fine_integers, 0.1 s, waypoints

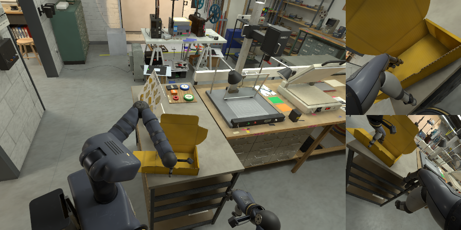R 486 -238 1063, 8 16 -98, 42 89 18, 43, tips 15 18 124, 21 76 126, 4 76 126, -13 77 122, -27 79 109. L 426 133 944, 1 0 -100, -56 -83 -1, 96, tips 15 12 123, 21 -103 125, 4 -106 125, -12 -106 122, -28 -103 103. Base. Camera 12 -384 1860, 47 62 -63, 83 -56 8
48646,-23776,106336,6791,30160,2716,4298,1462,1801,12436,2103,7580,12551,407,7618,12560,-1283,7658,12191,-2718,7876,10901,42567,13308,94354,-29996,9167,-107,9600,1491,1218,12284,2095,-10344,12498,422,-10641,12525,-1226,-10639,12182,-2774,-10261,10321,0,0,0

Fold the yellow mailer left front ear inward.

48623,-23806,106336,6791,30162,2704,4259,1480,1860,12438,2099,7520,12520,412,7558,12552,-1278,7604,12192,-2729,7888,10899,41931,13470,97407,-29988,9154,-75,7580,1500,-76,12435,2082,-9130,12536,426,-9020,12526,-1222,-9232,12189,-2765,-9210,10822,-2,-1,2
